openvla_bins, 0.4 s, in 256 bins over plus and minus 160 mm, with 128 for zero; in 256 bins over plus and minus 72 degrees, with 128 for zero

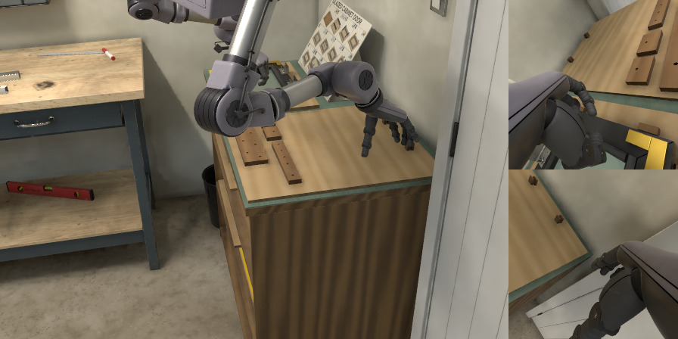R 314 -58 1399, 8 90 43, 84 -29 46, 96, tips 15 -12 123, 26 105 124, 5 106 125, -16 106 122, -40 102 103. L 10 -293 1997, 12 86 49, -85 -16 49, 11, tips 16 -28 109, 22 -64 110, 5 -43 74, -11 -40 66, -27 -38 60. Base. Camera 843, -4 -86 -51

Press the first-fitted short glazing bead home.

128 128 128 128 128 128 255 128 128 128 128 128 128 128 128 128 128 128 128 128 128 128 141 127 136 130 151 144 29 128 128 128 128 128 128 128 128 128 128 128 128 128 128 128 128 128 128
